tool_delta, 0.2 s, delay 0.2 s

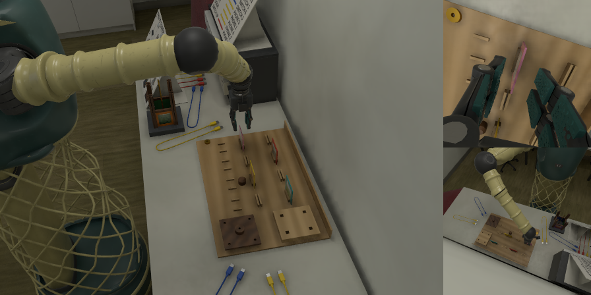R 24 1119 1288, -1 100 0, 99 1 17, 40. Base. Camera 2068, -3 70 72, 100 5 0

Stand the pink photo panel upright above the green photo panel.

R500500505500500500500 B500500500
